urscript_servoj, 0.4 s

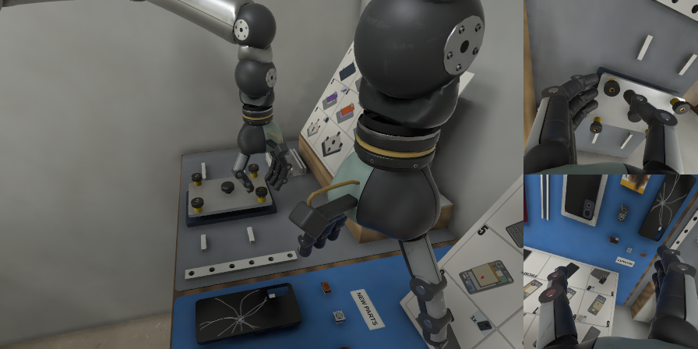R joints 119 46 -124 133 -68 6 81, 398 -220 193, 0 0 -100, 0 100 0, 126, tips 0 -75 145, 23 74 147, 0 74 147, -23 74 147. L joints 91 29 -110 101 -71 -3 151, 501 138 86, 0 0 -100, -99 16 0, 38, tips 0 29 145, 23 -26 147, 0 -27 147, -23 -27 147. Torso joints 763. Base. Camera 188 -349 464, 46 71 -53, 82 -57 -5
servoj([2.0792, 0.8099, -2.1673, 2.3138, -1.1842, 0.1112, 1.4219]) # right
rq_move(0) # right
set_thumb([0.000, -0.075, 0.145]) # right
set_index([0.023, 0.074, 0.147]) # right
set_middle([0.000, 0.074, 0.147]) # right
set_ring([-0.023, 0.074, 0.147]) # right
servoj([1.5926, 0.5112, -1.9200, 1.7552, -1.2353, -0.0458, 2.6401]) # left
rq_move(179) # left
set_thumb([0.000, 0.029, 0.145]) # left
set_index([0.023, -0.026, 0.147]) # left
set_middle([0.000, -0.027, 0.147]) # left
set_ring([-0.023, -0.027, 0.147]) # left
set_torso([0.763])
set_base([0.000, 0.000, 0.0000])

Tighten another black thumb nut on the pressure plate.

servoj([1.5411, 0.5151, -1.8966, 1.7305, -1.2361, -0.0790, 2.8348]) # left
rq_move(185) # left
set_thumb([0.000, 0.026, 0.144]) # left
set_index([0.023, -0.025, 0.146]) # left
set_middle([0.000, -0.024, 0.146]) # left
set_ring([-0.023, -0.023, 0.146]) # left
set_base([0.000, 0.000, -0.0002])
